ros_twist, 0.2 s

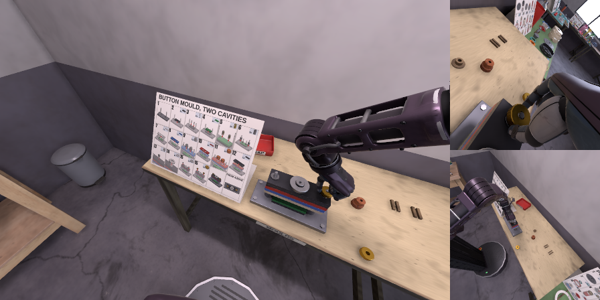R 458 -125 149, 0 0 -100, 1 -100 0, 14, tips 14 21 105, 13 59 105, 6 38 53, -9 36 47, -18 35 42. Base. Camera 124 33 563, 63 30 -72, 43 -90 0

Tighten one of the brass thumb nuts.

twist: {linear: {x: 0.000, y: 0.000, z: 0.000}, angular: {x: 0.00, y: 0.00, z: 0.00}}
gripper: {position: 0.000}
thumb: {thumb_x: -0.009, thumb_y: -0.041, thumb_z: 0.015}
index: {index_x: -0.006, index_y: 0.037, index_z: 0.015}
middle: {middle_x: 0.000, middle_y: 0.000, middle_z: 0.000}
ring: {ring_x: 0.000, ring_y: 0.000, ring_z: 0.000}
little: {little_x: 0.000, little_y: 0.000, little_z: 0.000}
cmd_vel: {linear: {x: 0.000, y: 0.000}, angular: {z: 0.00}}
